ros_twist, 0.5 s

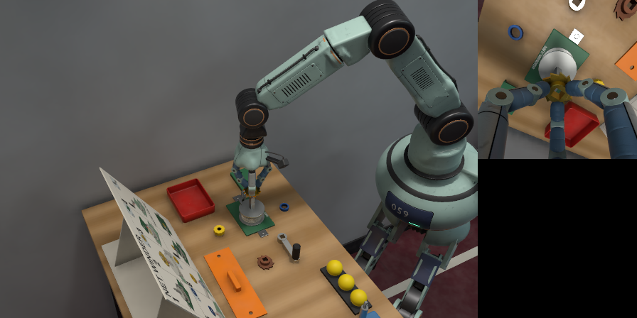R 385 -313 124, 0 1 -100, 94 -33 -1, 20, tips 0 -19 146, 17 10 146, -14 8 144. Base. Camera 1207 342 1118, -58 -49 -65, -65 76 0

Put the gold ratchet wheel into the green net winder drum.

twist: {linear: {x: 0.002, y: -0.002, z: -0.022}, angular: {x: 0.00, y: 0.00, z: 0.00}}
gripper: {position: 0.005}
thumb: {thumb_x: 0.000, thumb_y: 0.000, thumb_z: 0.000}
index: {index_x: 0.000, index_y: -0.004, index_z: -0.002}
middle: {middle_x: 0.000, middle_y: 0.000, middle_z: 0.000}
cmd_vel: {linear: {x: 0.000, y: 0.000}, angular: {z: 0.000}}
